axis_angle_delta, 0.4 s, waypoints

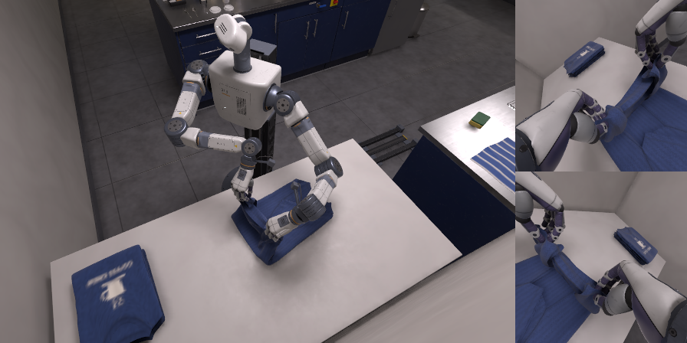R 440 230 168, 2 17 -98, 99 -11 0, 2, tips 17 40 123, 21 57 125, 4 58 124, -12 53 122, -27 55 109. L 518 396 166, -10 -10 -99, -71 71 0, 2, tips 17 -41 122, 21 -58 125, 4 -58 124, -12 -55 122, -27 -56 109. Base. Camera 955 549 1183, -52 -27 -81, -46 89 0

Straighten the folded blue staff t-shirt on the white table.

right position: 0.0 0.0 0.0; gripper: 0.0; thumb: 0.0 0.9 -0.3; index: -0.1 -0.6 -0.2; middle: 0.0 -0.2 -0.1; ring: 0.0 0.0 0.0; little: 0.0 0.0 0.0
left position: -0.1 0.0 0.1; gripper: 0.0; thumb: 0.0 -0.8 -0.3; index: 0.0 0.6 -0.2; middle: 0.0 0.2 -0.1; ring: 0.0 0.0 0.0; little: 0.0 0.0 0.0
base: -4.2 3.1 -0.1
